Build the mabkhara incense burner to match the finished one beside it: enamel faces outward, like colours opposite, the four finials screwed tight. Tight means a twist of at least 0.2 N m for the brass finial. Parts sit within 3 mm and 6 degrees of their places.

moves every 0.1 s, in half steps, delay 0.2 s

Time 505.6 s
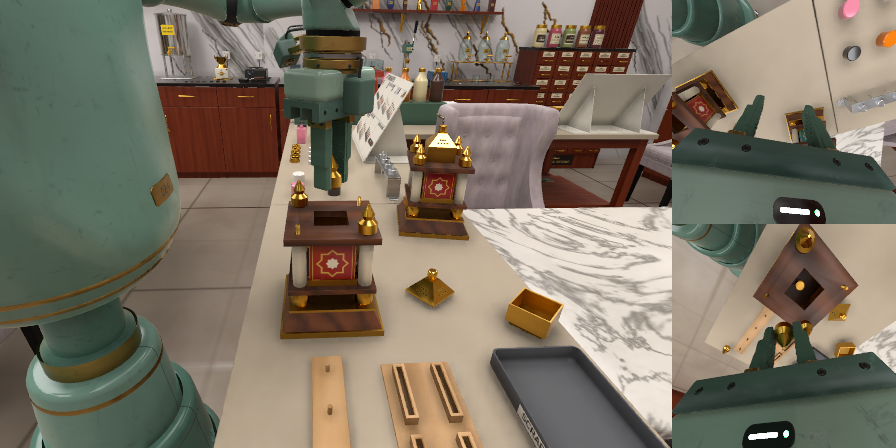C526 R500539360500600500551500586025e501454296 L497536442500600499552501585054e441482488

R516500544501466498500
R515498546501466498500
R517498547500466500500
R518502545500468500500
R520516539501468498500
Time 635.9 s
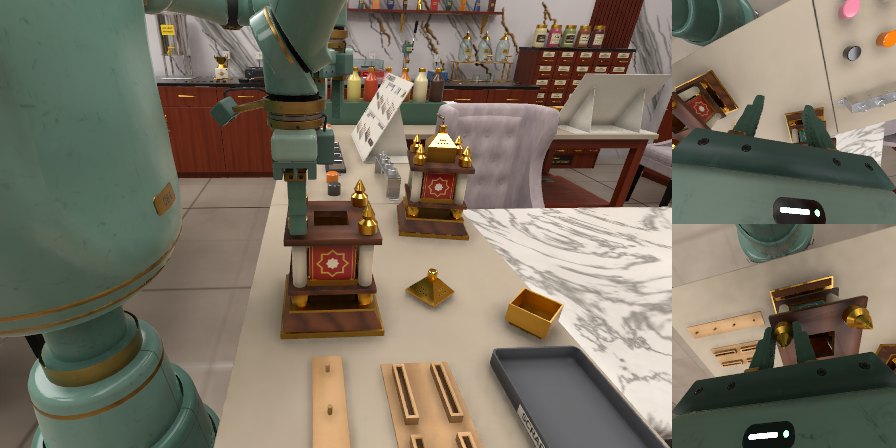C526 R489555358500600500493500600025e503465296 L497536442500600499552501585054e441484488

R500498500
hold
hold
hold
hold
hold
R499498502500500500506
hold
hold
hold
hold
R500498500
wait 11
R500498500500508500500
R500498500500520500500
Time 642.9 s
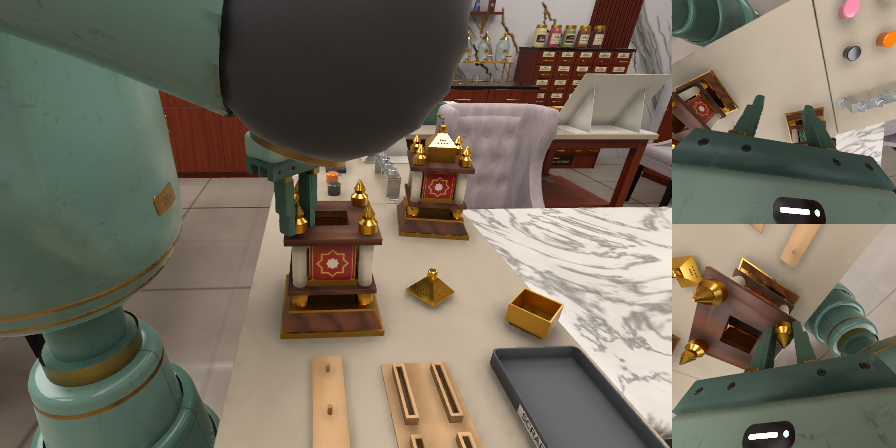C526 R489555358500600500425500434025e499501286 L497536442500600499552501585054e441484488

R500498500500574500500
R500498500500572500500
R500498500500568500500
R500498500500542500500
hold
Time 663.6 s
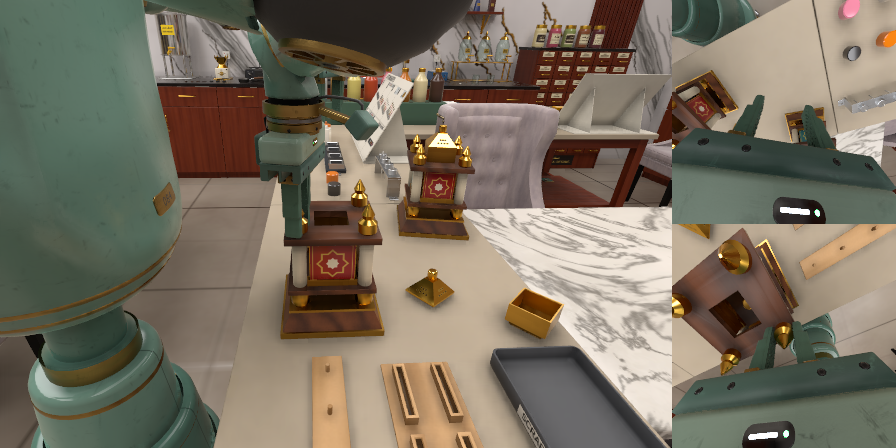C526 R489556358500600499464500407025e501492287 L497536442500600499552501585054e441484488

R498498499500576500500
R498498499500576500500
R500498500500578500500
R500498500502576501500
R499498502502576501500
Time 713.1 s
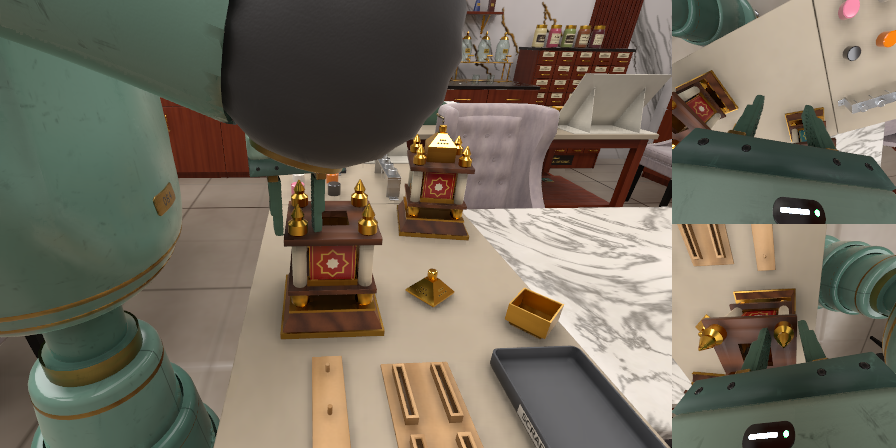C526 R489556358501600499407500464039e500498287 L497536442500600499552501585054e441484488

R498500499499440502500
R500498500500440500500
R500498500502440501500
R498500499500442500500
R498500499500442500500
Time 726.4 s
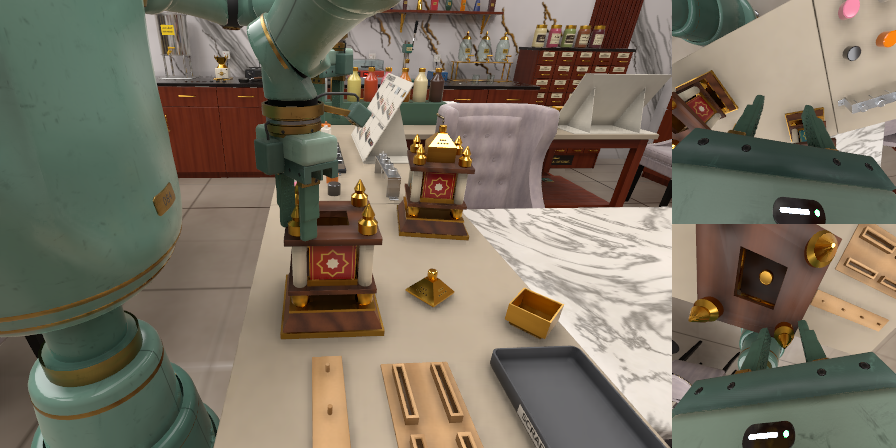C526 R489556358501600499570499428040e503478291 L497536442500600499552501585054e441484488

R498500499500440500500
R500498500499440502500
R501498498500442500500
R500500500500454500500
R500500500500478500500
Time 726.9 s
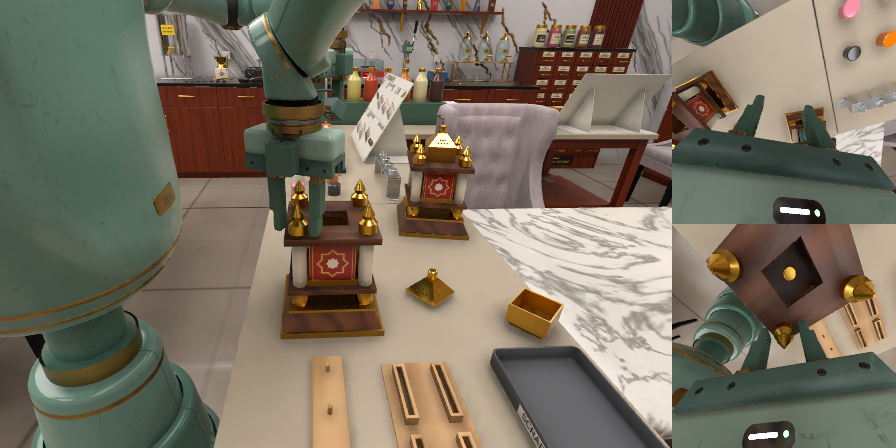C526 R489556358501600500598499478040e503474292 L497536442500600499552501585054e441484488

hold
hold
R499498502
hold
hold
R498500499
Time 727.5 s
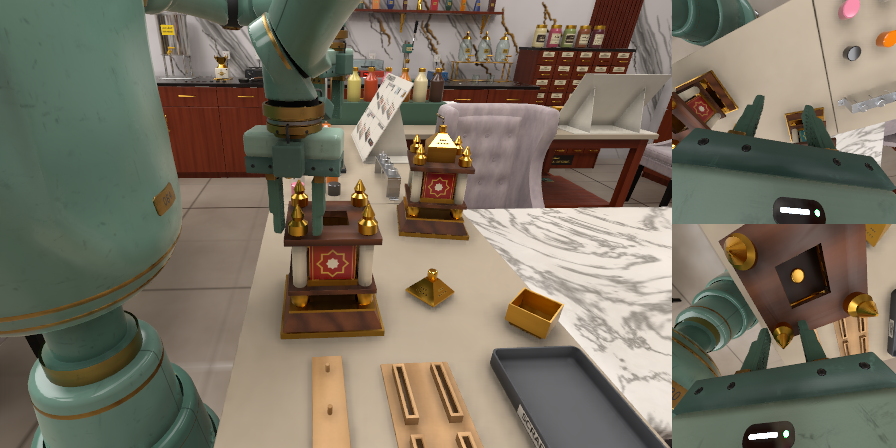C526 R489556358501600500599499488040e503473293 L497536442500600499552501585054e441484488

hold
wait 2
R500500500500500500497
hold
R498498499500500500497
R498498499500500500497
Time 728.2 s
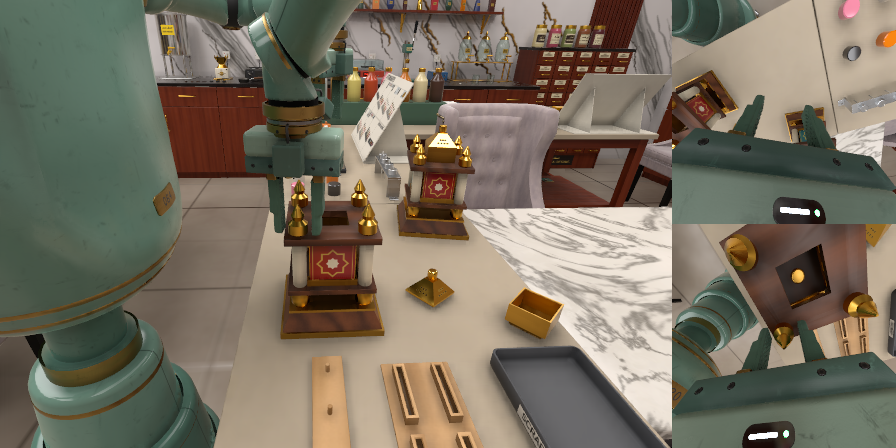C526 R489556358501600500599499488037e503473293 L497536442500600499552501585054e441484488

R500498500500500500497
R500500500500500500497
R500500500500500500497
R498500499500500500497
R498500499500500500497
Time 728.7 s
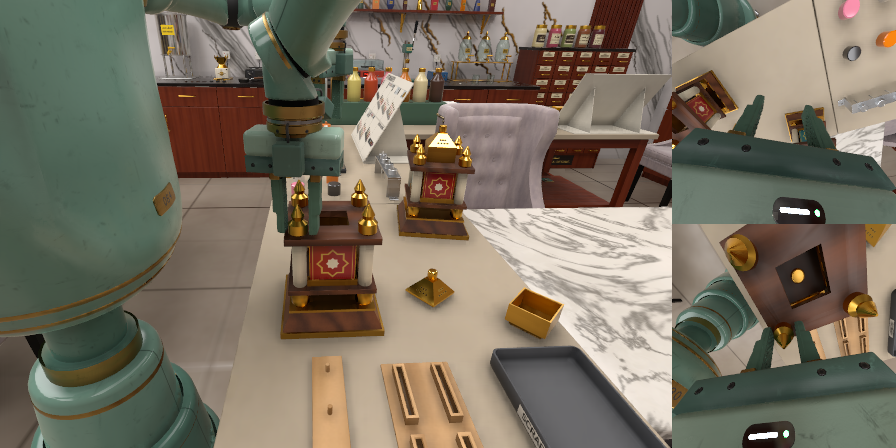C526 R489556358500600500599499488029e503473293 L497536442500600499552501585054e441484488

R498500499500500500497
R500498500500500500497
hold
R500498500500500500497
R500498500500500500497
R500498500500500500497
R500498500500500500497
R500498500500500500497
R500498500500500500497
R500498500500500500497
R500498500500500500497
R500498500500500500497
R500498500500500500497
R500498500500500500497
R500498500500500500497
R500498500500500500497
R500498500500500500497
R498498499500500500497
R498498499500500500497
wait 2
R500498500500518500497
R500500500500550500500
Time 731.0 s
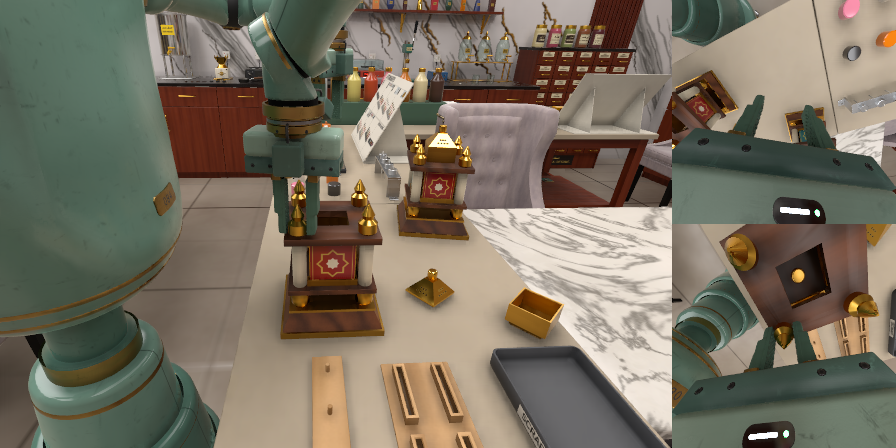C526 R489556358500600500599500488026e503473293 L497536442500600499552501586054e441484488

R498500499501572498500
R498500499499576497497
R498500499498578499500
R500500500500578500500
R501498498501566498500
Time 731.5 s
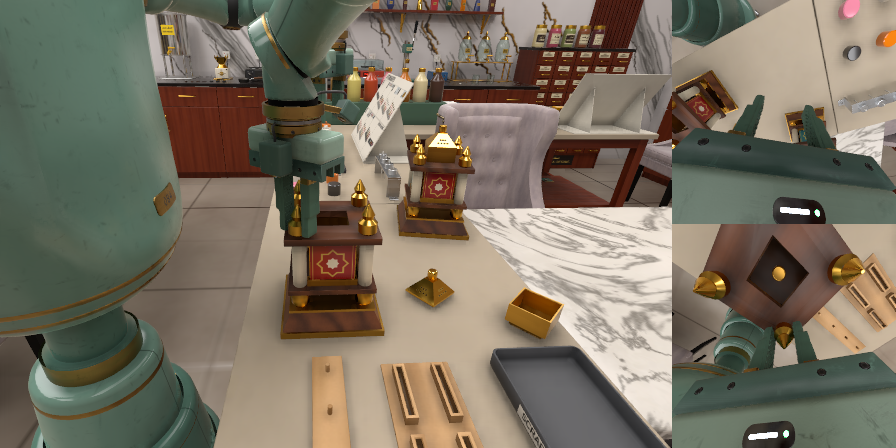C526 R489556358500600499573499432026e503478291 L497536442500600499552501585054e441484488

R499500497500546500497
R500500500498530499500
R500500500498526499500
R500500500500526500500
R498500499500526500500
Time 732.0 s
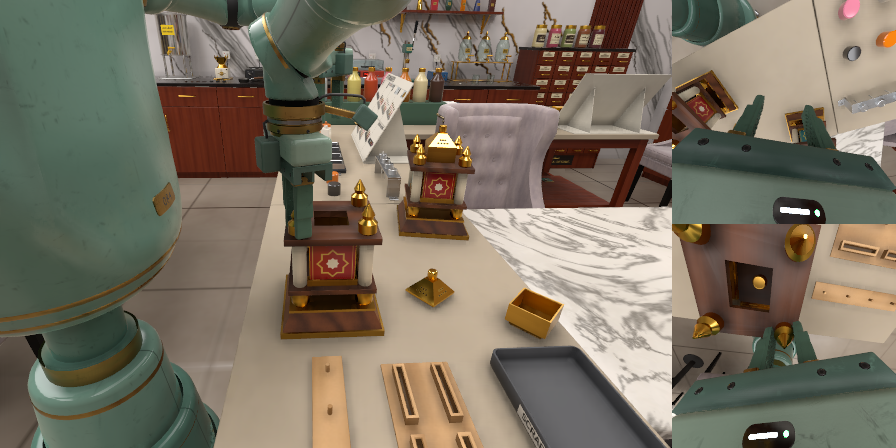C526 R489556358500600499538499408026e503482290 L497536442500600499552501585054e441484488

R498500499499526497500
R498498499499526497500
R500498500500526500500
R501498498500538500500
R501500498500560500500
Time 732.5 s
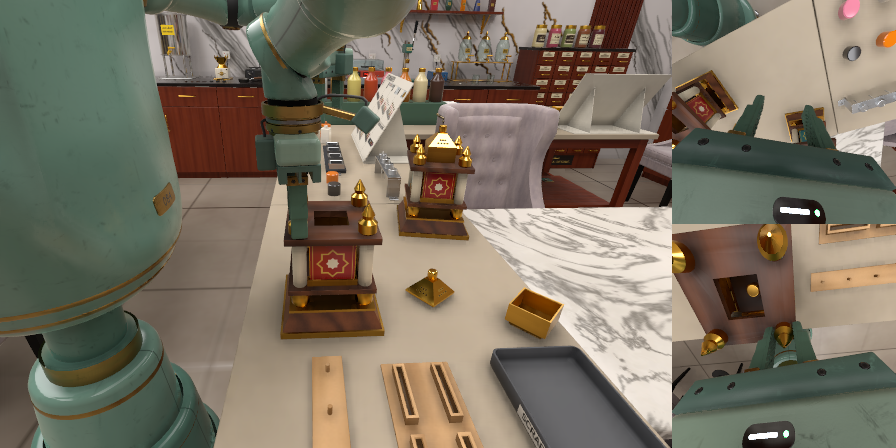C526 R489556358501600499514499401025e503484289 L497536442500600499552501585054e441484488

R498500499498574499500
R498500499498566499500
R498500499500544500500
R500500500500530500500
R500500500500526500497
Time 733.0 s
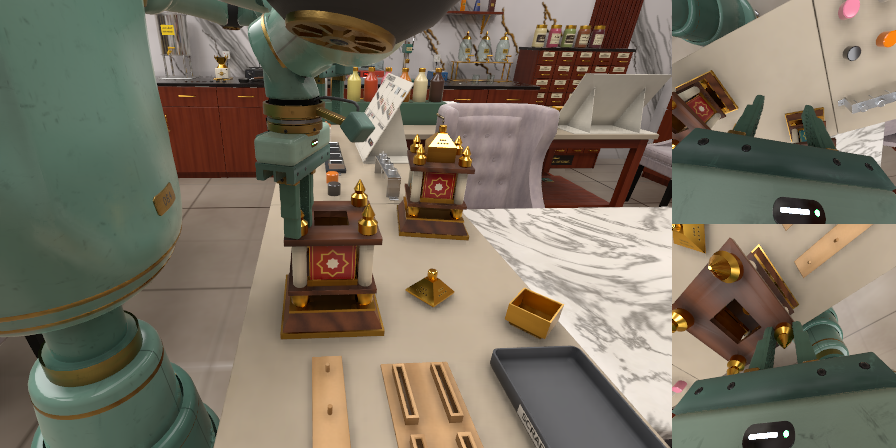C526 R489556357500600499461499408025e502489288 L497536442500600499552501585054e441484488

R498500499500526500500
R498500499500526500500
R498500499498526499500
R500500500498526499500
R500500500500526500500
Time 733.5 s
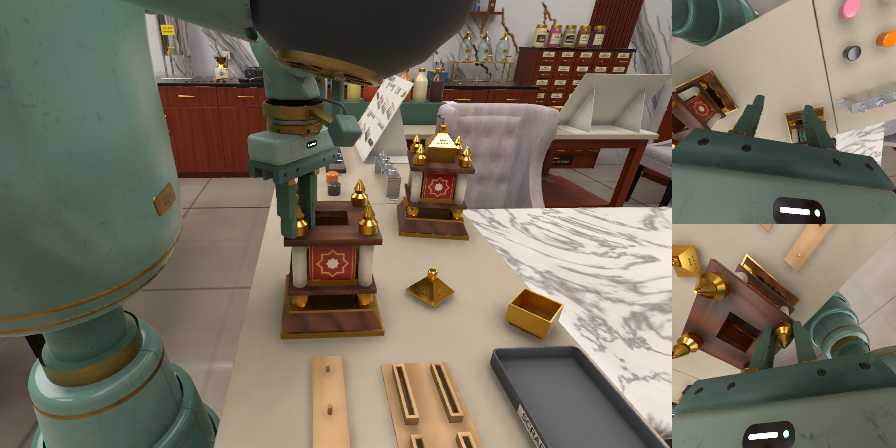C526 R489556357501600499439500421026e502492287 L497536442500600499552501586054e441484488

R500500500500490500500
hold
hold
hold
hold
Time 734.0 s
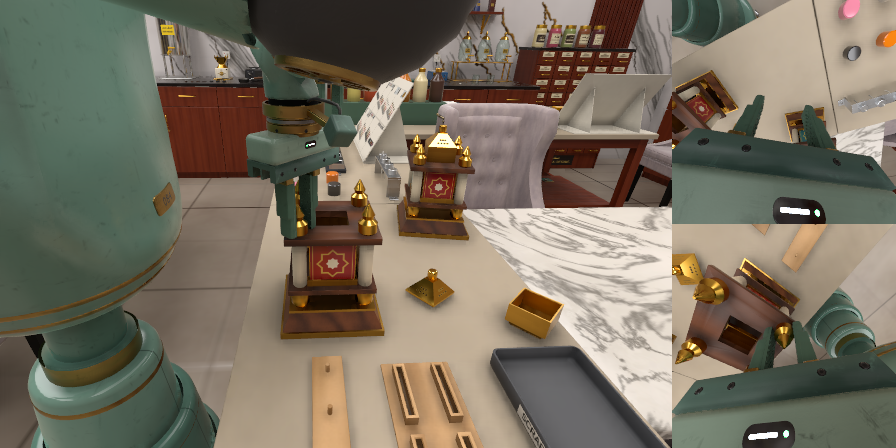C526 R489556357501600499438500421026e502492287 L497536442500600499552501585054e441484488

R500500500500500500514
hold
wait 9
R498498499500486500500
R498498499500462500500
R498500499500446500500
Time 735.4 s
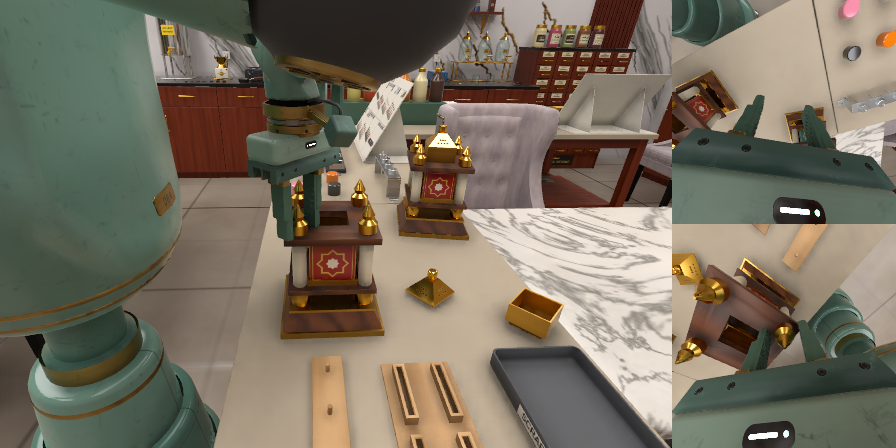C526 R489556357501600499440500420040e502491288 L497536442500600499552501585054e441484488

R499500502500440500500
R499498502500440500500
R500498500500440500500
R498500499500454500500
R497500501499478502500
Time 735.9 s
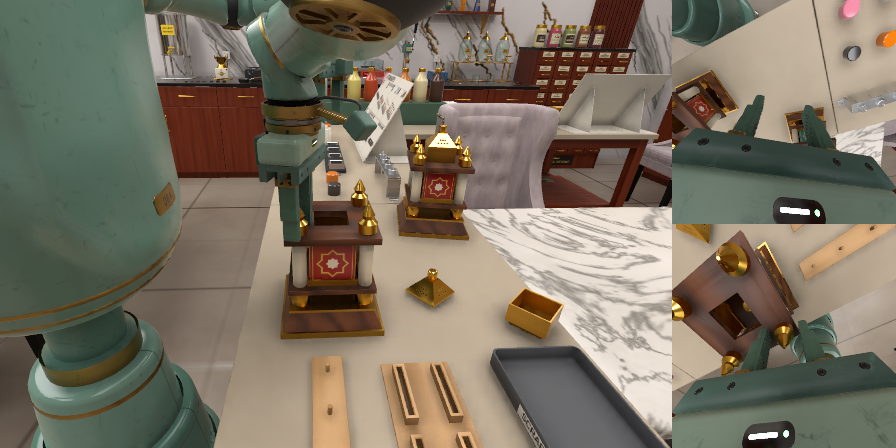C526 R489556357501600499488499401040e503486289 L497536442500600499552501585054e441484488

hold
hold
hold
hold
hold
hold
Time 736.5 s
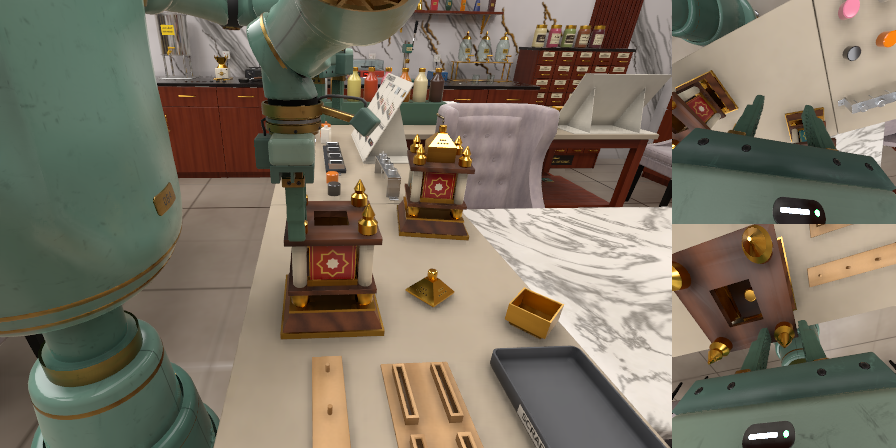C526 R489556358501600499504499400040e503485289 L497536442500600499552501585054e441484488

R501498498501500498492
hold
R500500500500500500492
hold
R498500499500500500492
hold
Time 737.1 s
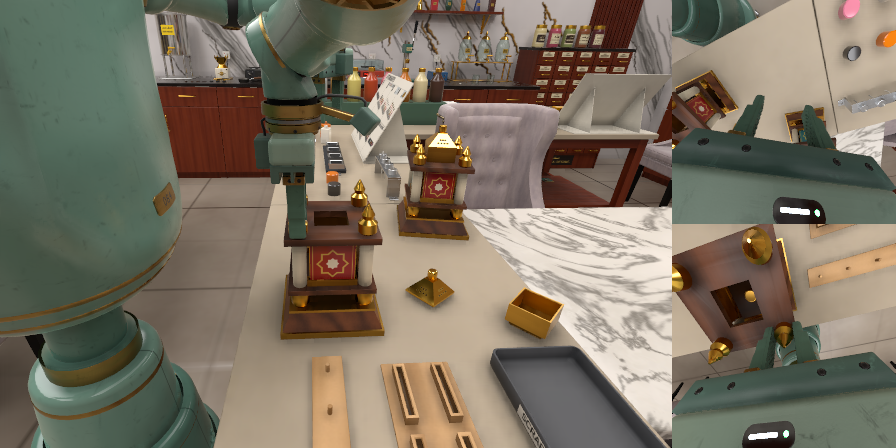C526 R489556357501600499504499400025e503485289 L497536442500600499552501585054e441484488

hold
hold
hold
hold
hold
hold
R500500500
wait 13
R500500500500506500500
R500500500500514500500
R500500500500520500500
R500498500500520500500
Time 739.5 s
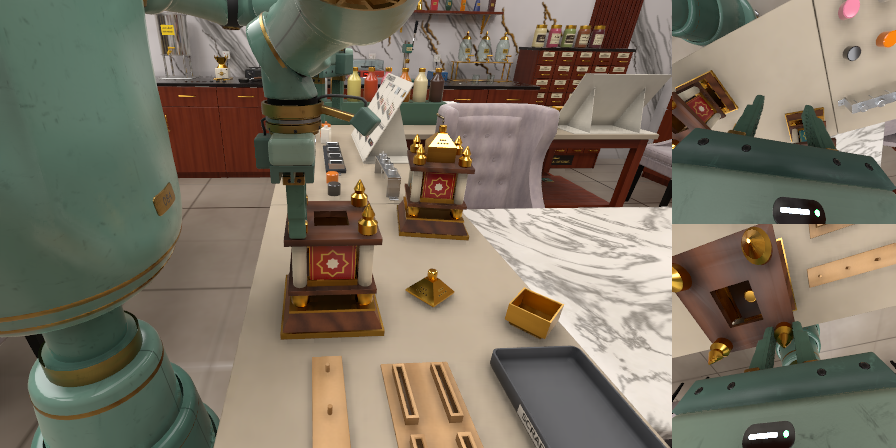C526 R489556357501600499501499400025e503485289 L497536442500600499552501585054e441484488

R498498499500514500500
R498498499500510500500
R500498500500508500500
R500498500500508500500
R500498500500510500500
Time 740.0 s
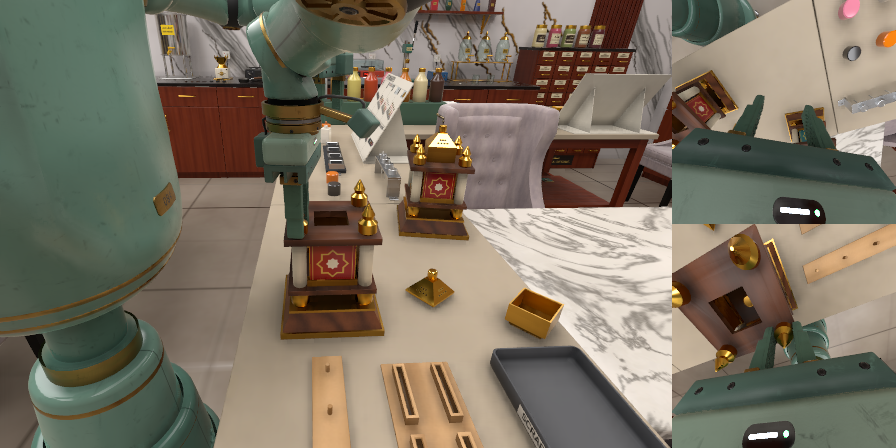C526 R489556357501600499488499401025e503486289 L497536442500600499552501585054e441484488

R500498500500510500500
R498498499500508500500
R498498499500508500500
R498498499500508500500
R500498500500508500500
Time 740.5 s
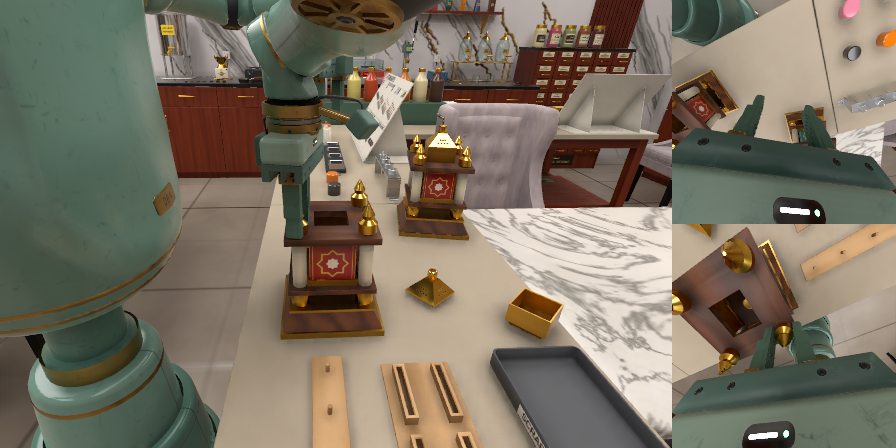C526 R489556357501600499482499402025e502487288 L497536442500600499552501585054e441484488

R500498500500510500500
R500498500500510500500
R500498500500508500500
R498498499500508500500
R498498499500508500500
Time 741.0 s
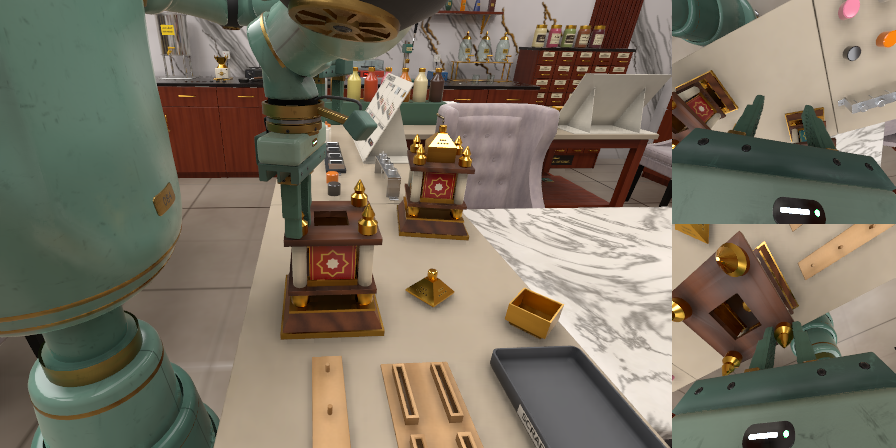C526 R489556357501600499475499403025e502488288 L497536442500600499552501585054e441484488

R498498499500508500500
R498498499500510500500
R498500499500498500500
hold
hold
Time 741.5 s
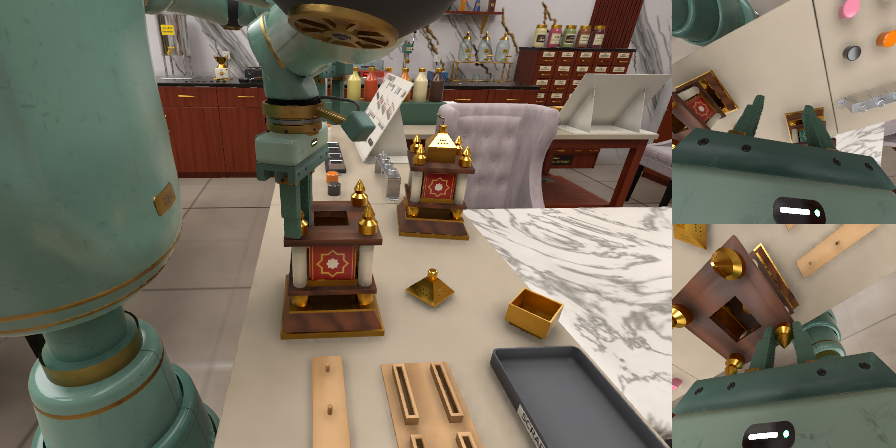C526 R489556357501600499469499405025e502488288 L497536442500600499552501585054e441484488

hold
hold
R498500499500500500514
hold
hold
R500498500
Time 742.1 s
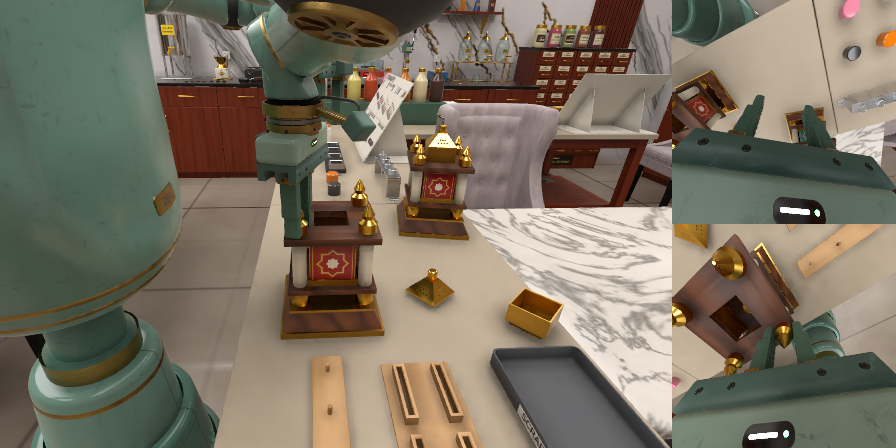C526 R489556357501600499471499404039e502488288 L497536442500600499552501585054e441484488

hold
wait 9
R500500500500486500500
R500500500500462500500
R500498500500444500500
R498498499500454500500
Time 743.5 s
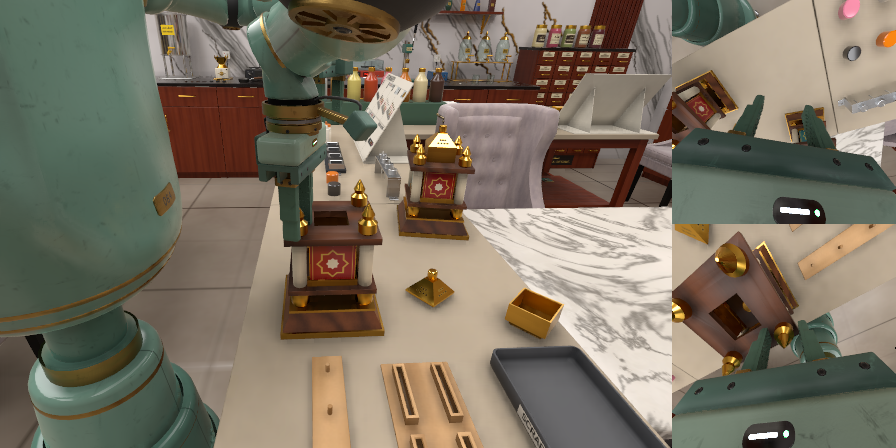C526 R489556357501600499485499401039e502487288 L497536442500600499552501585054e441484488

R497500501500478500500
hold
hold
hold
hold
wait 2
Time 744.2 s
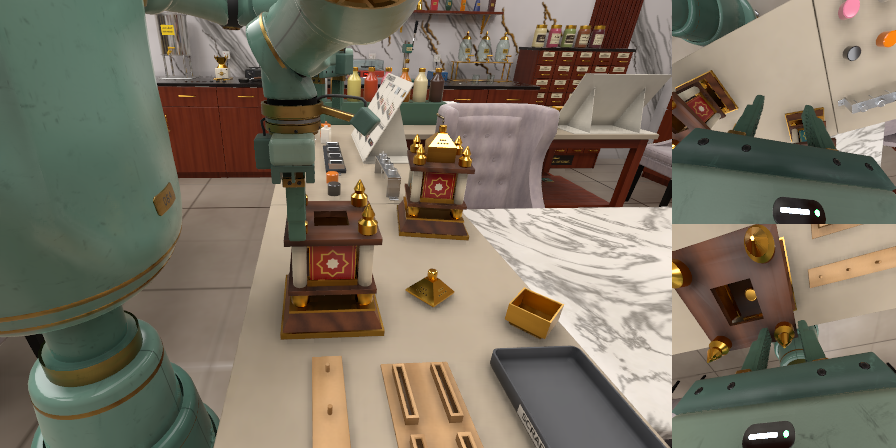C526 R489556358501600499506499400039e503485289 L497536442500600499552501585054e441484488

R500498500500500500461
hold
R500500500
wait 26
R500498500500506500500
R500500500500514500500
R500500500500520500500
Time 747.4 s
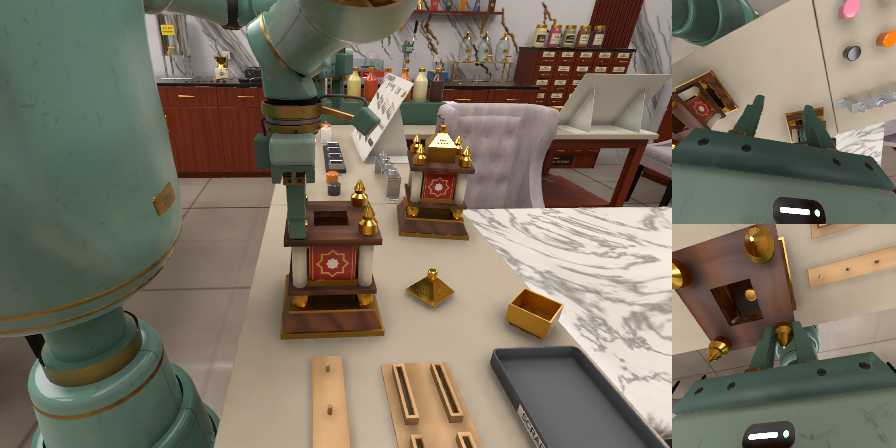C526 R489556357501600499505499400025e503485289 L497536442500600499552501586054e441484488

R498498499500520500500
R498498499500514500500
R498498499500510500500
R498498499500508500500
R498498499500508500500
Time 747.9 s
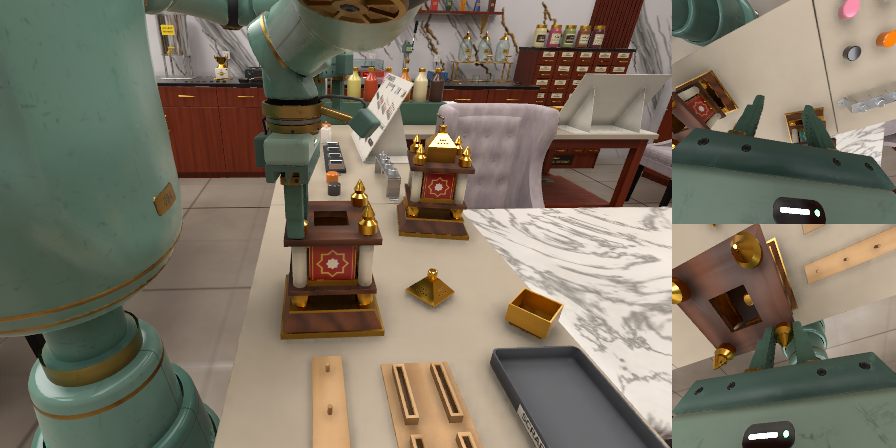C526 R489556357501600499491499400025e503486288 L497536442500600499552501586054e441484488

R498498499500508500500
R498498499500508500500
R500498500500508500500
R500498500500508500500
R500498500498512499500
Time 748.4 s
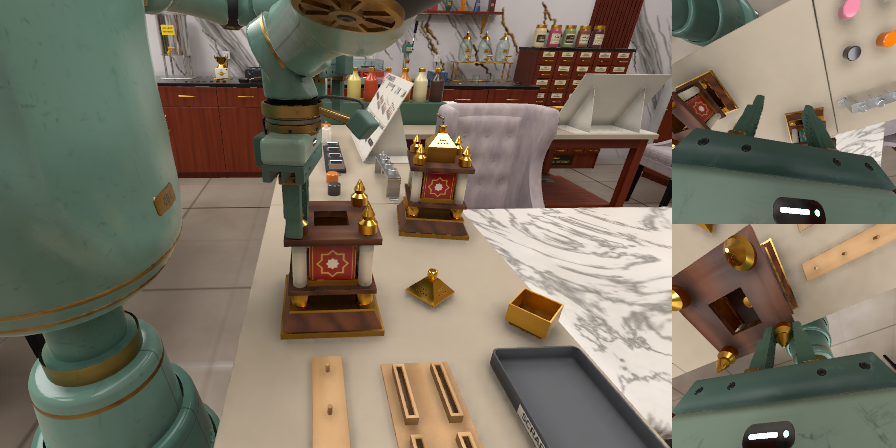C526 R489556357501600499485499401025e502487288 L497536442500600499552501585054e441484488

R498498499498516499500
R498500499500520500500
R498500499500522500500
R500500500500524500500
R500500500500524500500
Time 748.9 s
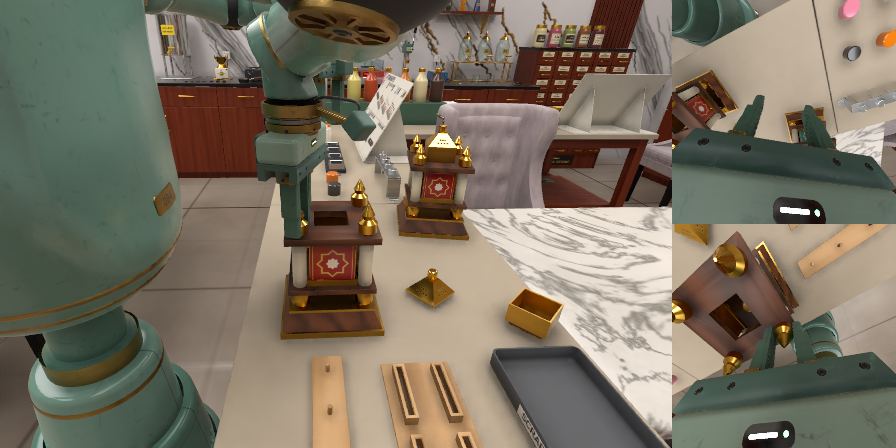C526 R489556357501600499470499405025e502488288 L497536442500600499552501585054e441484488

R500500500500520500500
R498500499500514500500
R498500499500510500500
R500500500500496500500
hold
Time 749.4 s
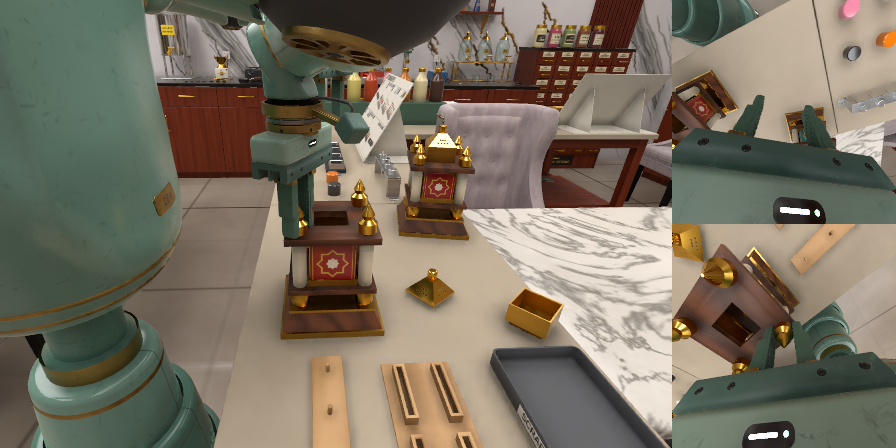C526 R489556357501600499456500410025e502490288 L497536442500600499552501585054e441484488

hold
hold
hold
R500500500500498500515
hold
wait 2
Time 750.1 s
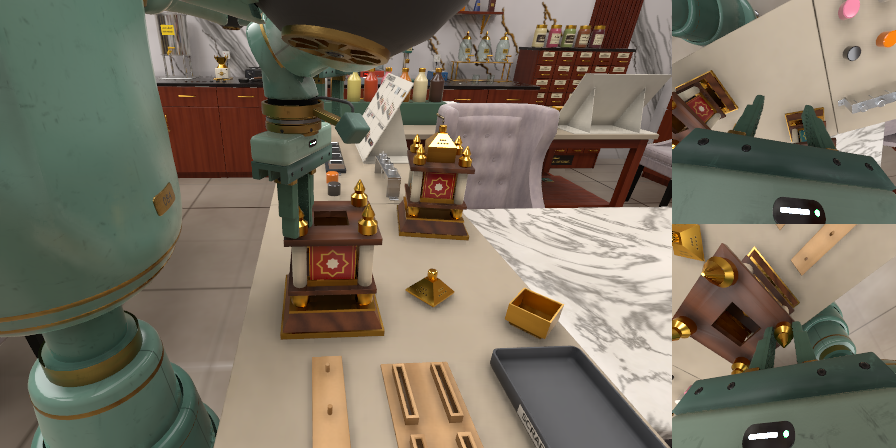C526 R489556357501600499459500409040e502490288 L497536442500600499552501585054e441484488

R498498499
hold
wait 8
R498490499
R499476497
R501458498
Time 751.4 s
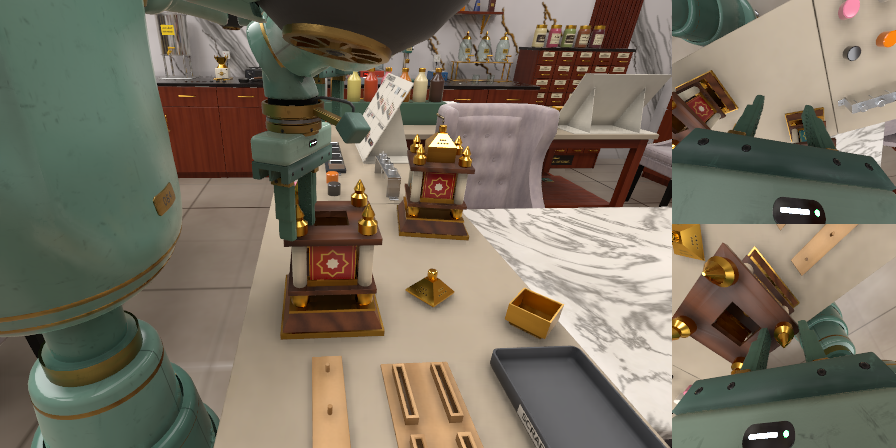C526 R489555357501600499459499409040e502489288 L497536442500600499552501585054e441484488

R503442499500500500505
R511436502500498500500
R521442504499492502506
R546466503499480502500
R568492502500470500509
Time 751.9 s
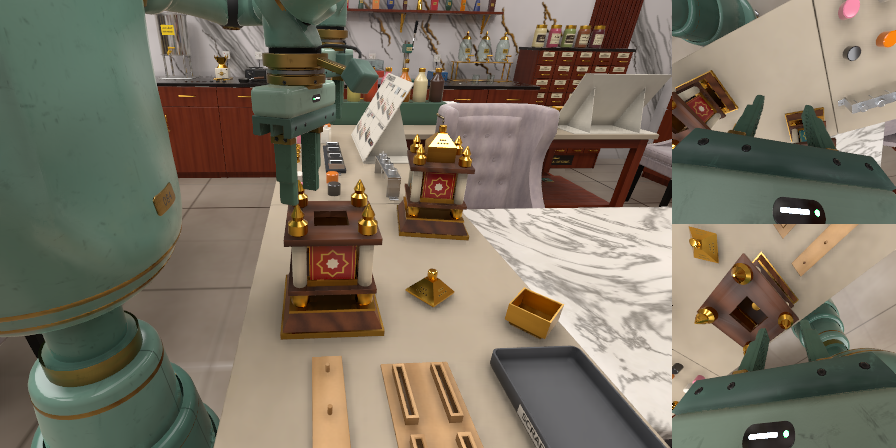C526 R492540358501600499462500408051e503479287 L497536442500600499552501586054e441484488

R584504500500468500500
R588506500500468500508
R584506503501466498500
R579508504501466498509
R577508503501466498500
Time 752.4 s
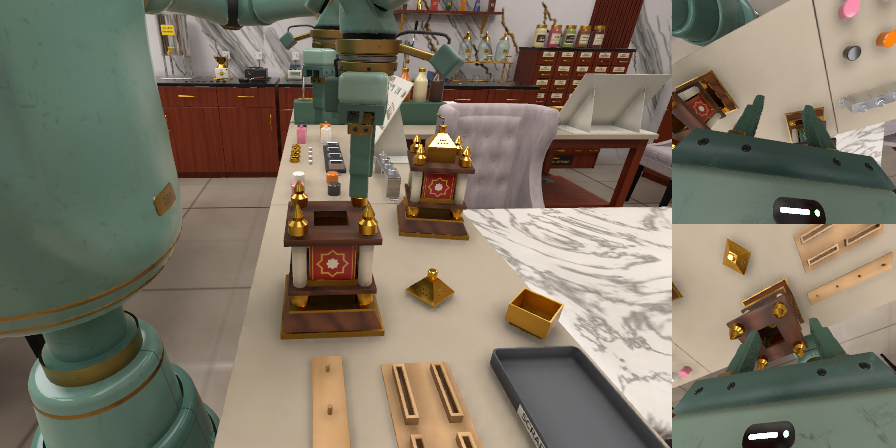C526 R513540358500600499491499400068e503475288 L497536442500600499552501585054e441484488

R574508503501468498506
R568508502500472500500
R558508500500476500500
R540506497501484498500
R521504497501492498500
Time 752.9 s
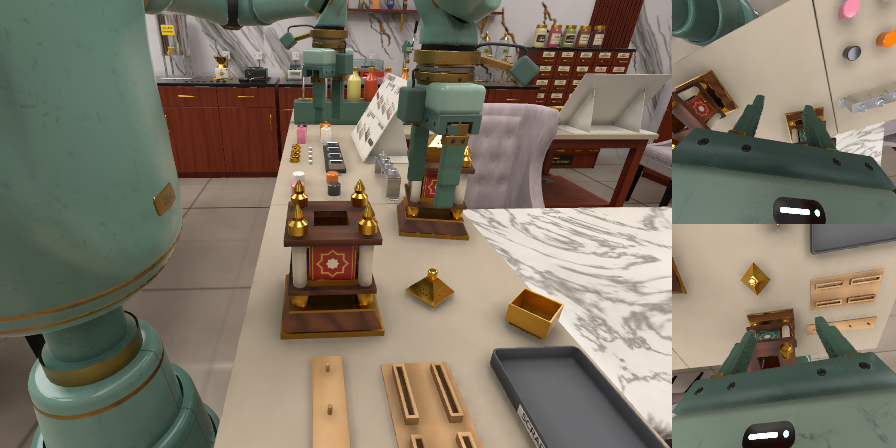C526 R533543359499600500520500402083e503475294 L497536442500600499552501585054e441484488

R508502498501496498500
R503500499501498498505
hold
R498498499500502500497
hold
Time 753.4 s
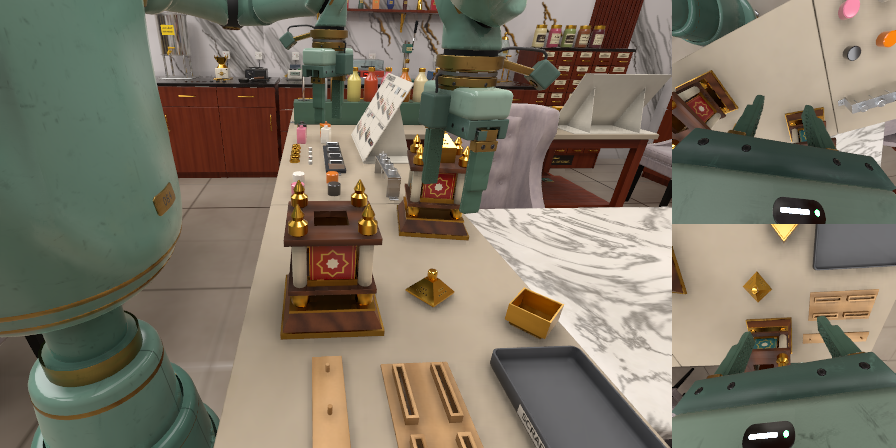C526 R536543359500600500524500403088e503476295 L497536442500600499552501585054e441484488

hold
R500500500
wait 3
R497500498 B500500501
R495500492 B501500503
R496498488500502500500 B502500506
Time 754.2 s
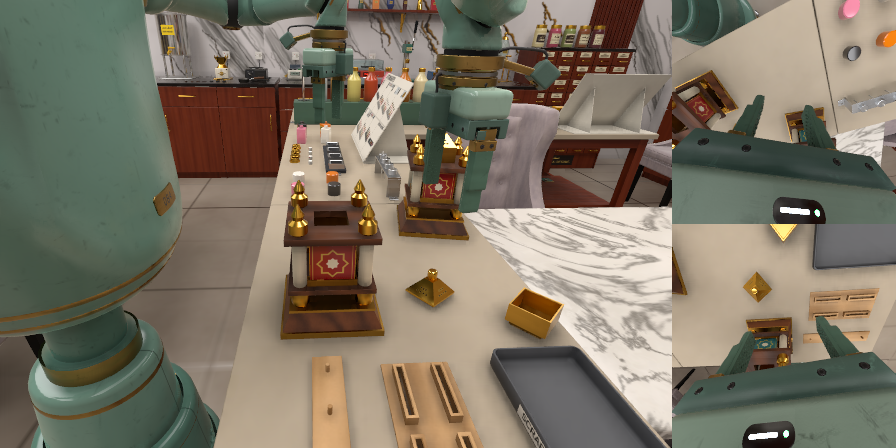C526 R536543358500600500524500403086e503476295 L497536442500600499552501586054e441484488

R494498484500504500500 B503500509
R492500480500504500500 B504500511
R492500476500506500500 B505500513
R490498472500506500500 B505500515
R489498469500506500500 B506500516
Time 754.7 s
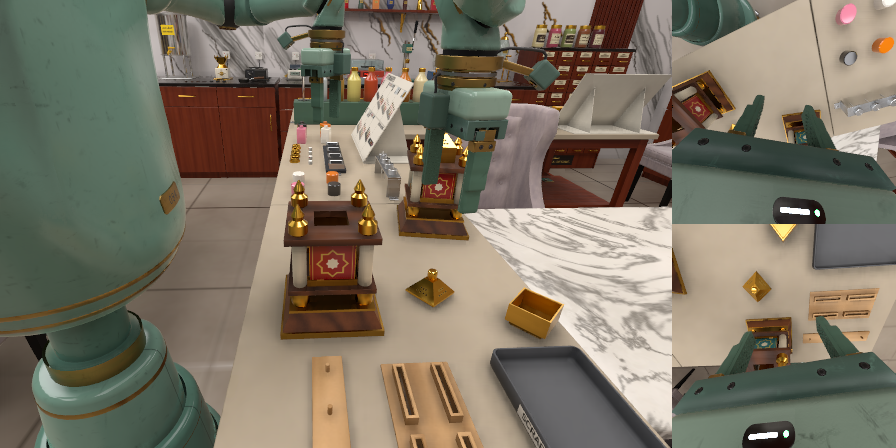C526 R536543358500600500524500403086e508475293 L496536445500600499549501587054e438484489

R488500468500508500500 B507500518
R487500465499508502500 B507500520
R486500462499508502500 B507500521
R483498460498510499500 B508500522
R483498460500510500500 B508500522
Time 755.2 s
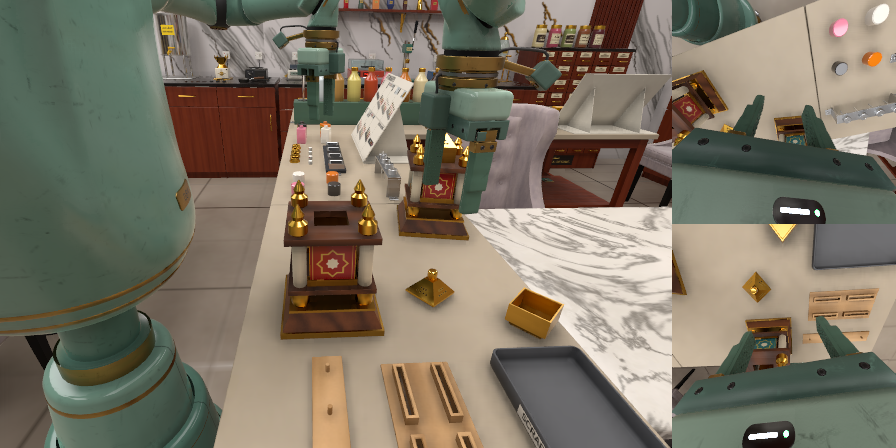C526 R536543358500600500523500403086e515475290 L493536451500600499542501591054e432484491

R484500459500508500500 B508501523
R484500459499508502500 B508501523
R484498459499510502500 B508500523
R486500460500510500500 B508500522
R486500460500508500500 B508500522
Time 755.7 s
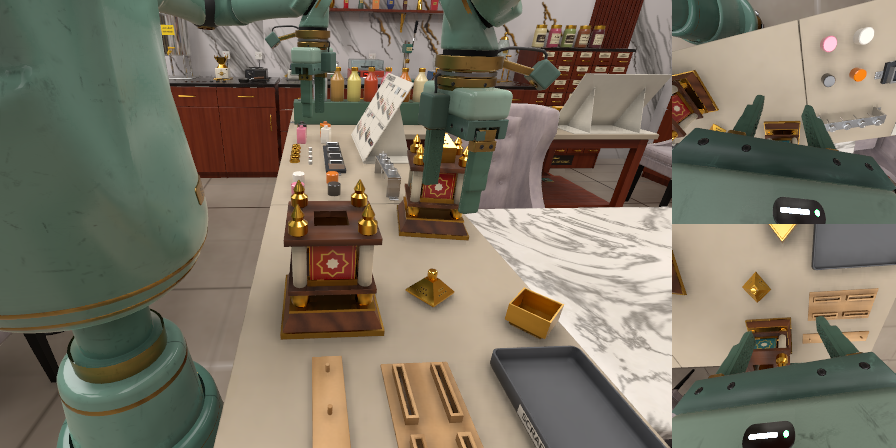C526 R536543358500600500523500403086e524474288 L488536459500600499534501594054e424484493

R485500464499508502500 B507500520
R486498467499508502500 B507500519
R488498468500506500500 B506500518
R488500471500506500500 B506500516
R489500473500506500500 B505500514
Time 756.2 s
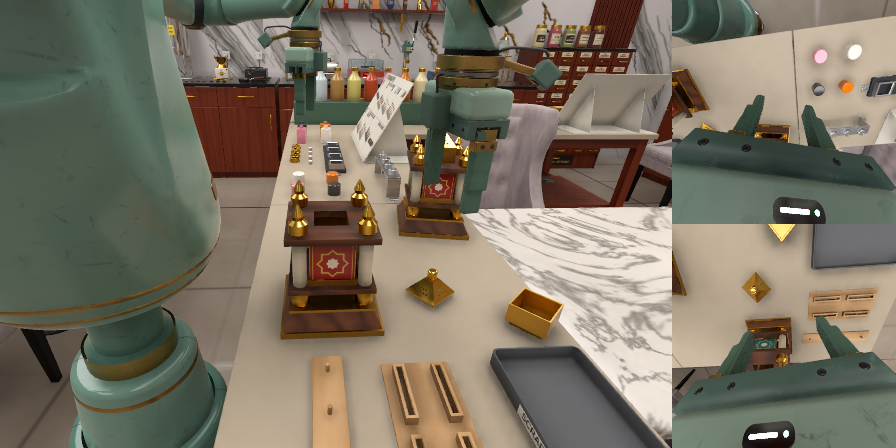C526 R536543358500600500523500403086e531474287 L484536465500600499527501596054e417484494

R493500478500506500500 B504500513
R492500483 B504500510
R493500486499502502500 B503500508
R497500491 B502500505
R497498493500502500500 B501500503
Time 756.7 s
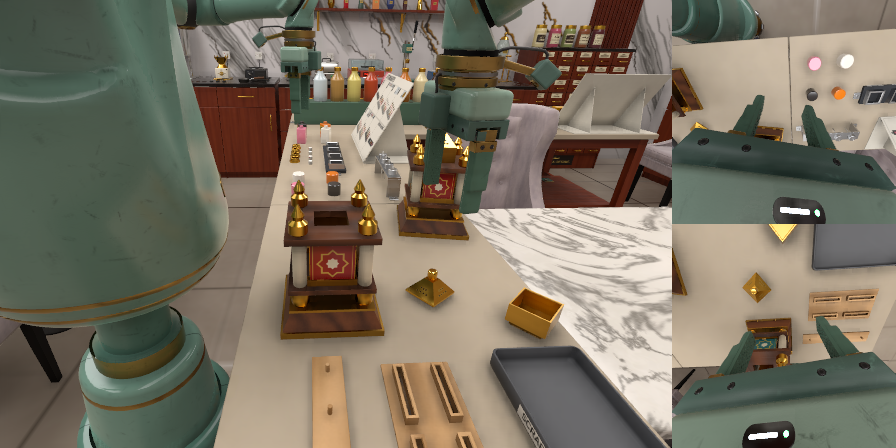C526 R536543358500600500524500403086e535475287 L481536468500600499522501597054e413484494

R499498497
hold
hold
hold
R507504500500498500500
R516510501500494500500
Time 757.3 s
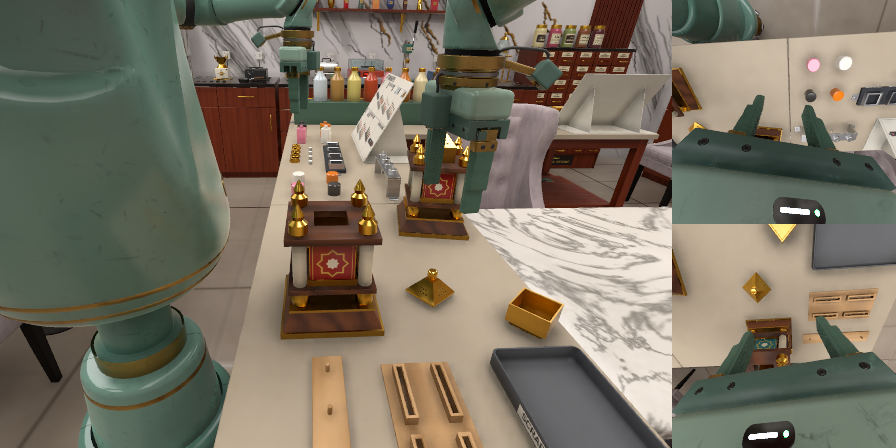C526 R537543358500600500523500403086e536475287 L480536468500600499522501598054e413484494

R529520500500488500500
R542528499500482500500
R550536500500478500500
R557540501501476498500
R562542500501474498500
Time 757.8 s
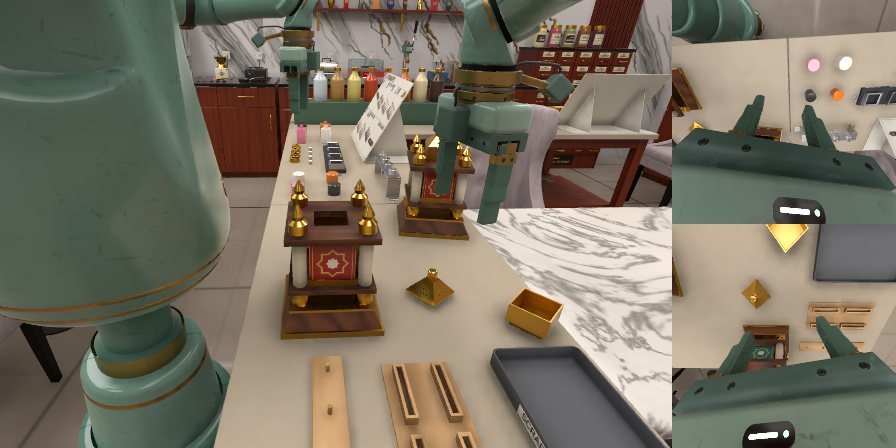C526 R544549358499600500534500406086e536477289 L480536468500600499522501598054e413484494

R568544499501474498500
R569544497501474498500
R567544496499474497500
R567546501499474497500
R563548503501476498500
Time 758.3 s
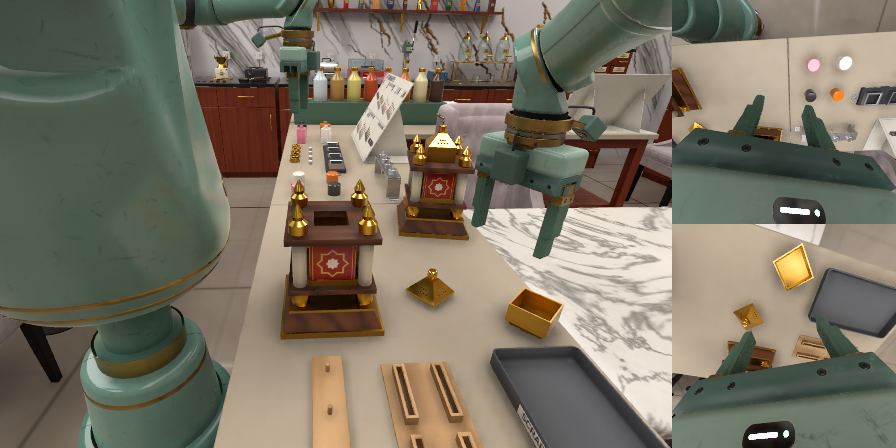C526 R562561358499600500556501417086e537483295 L480536468500600499522501598054e413484494

R549554506501480498500
R533558505499486497500
R518552502
R507544500
R502532501501500498500
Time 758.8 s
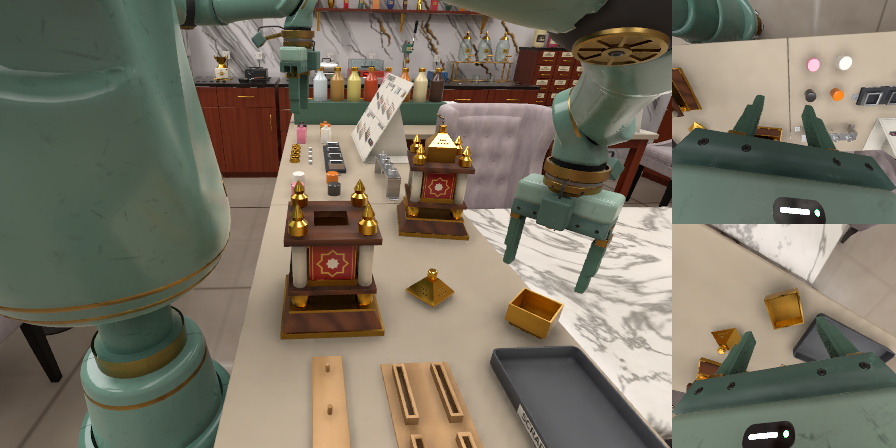C526 R576576359500600500570500429086e536493306 L480536468500600499522501598054e413484494

R501518503
R500508500
hold
hold
hold
